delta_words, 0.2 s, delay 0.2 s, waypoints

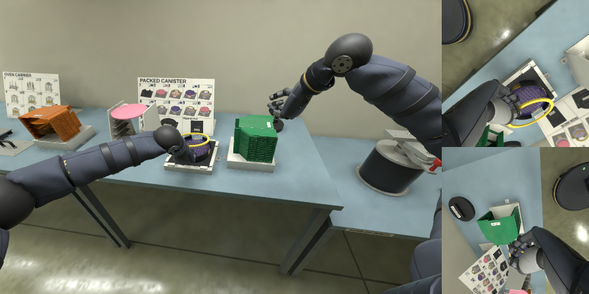R 163 212 500, -51 25 82, 13 97 -22, 5, tips 15 37 124, 24 57 126, 6 57 126, -10 40 66, -21 39 59. L -135 413 530, 14 26 96, 4 -96 26, 0, tips 14 -41 125, 23 -55 125, 6 -54 126, -10 -43 56, -22 -42 51. Base. Head -17 38. Camera 533, 0 62 79, 100 0 0

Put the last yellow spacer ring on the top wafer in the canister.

R right 1 down 1 near 1 tipaway 0 close 1t500500500i500499500r500500500l501500499 L down 20 open 1t501482493i498508497m499510495r501501500l501501500 B500500500 E501500
